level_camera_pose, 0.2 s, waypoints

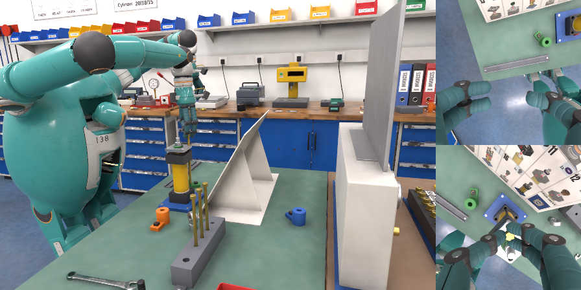R -105 222 970, 3 100 -6, 43 -7 -90, 0, tips 0 -11 145, 12 6 146, -12 6 146. L -113 152 1236, 0 100 0, -56 0 -83, 41, tips 0 30 129, 12 -28 130, -12 -28 130. Base. Camera 457, -1 26 96, 100 4 0
R474556493503600494543493410000t500500500i500500500m500500500 L472538559500600500444500417041t500500500i500500500m500500500 B500500500

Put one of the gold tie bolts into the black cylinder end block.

R474560493502600495543494410000t500509496i500495498m500491496 Li500500501m500500501
